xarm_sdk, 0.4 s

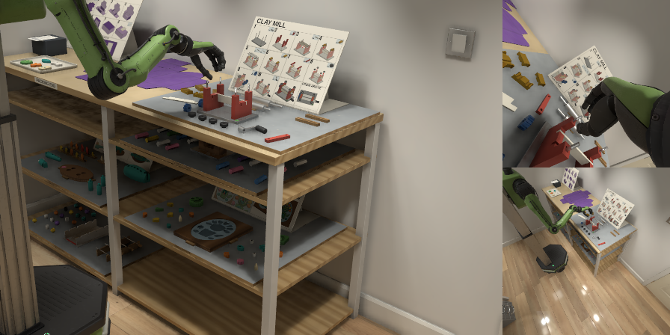R 564 -332 147, 39 -35 -85, 92 7 39, 31, tips 15 24 125, 21 69 126, 4 70 126, -13 70 121. Base. Camera -1046 -1622 652, 76 53 -38, 58 -81 3
arm.set_servo_cartesian([564.0, -332.5, 147.1, 155.2, 20.4, 85.3])
arm.set_gripper_position(272)
arm.move_thumb(15.1, 23.6, 124.9)
arm.move_index(21.3, 69.3, 125.6)
arm.move_middle(4.4, 69.6, 125.7)
arm.move_ring(-12.7, 69.9, 121.4)
base.move(0.0, 0.0, 0.0)

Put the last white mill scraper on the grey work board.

arm.set_servo_cartesian([561.6, -401.1, 127.6, 158.3, 20.5, 78.4])
arm.set_gripper_position(276)
arm.move_thumb(14.9, 23.5, 124.9)
arm.move_index(21.3, 69.8, 125.7)
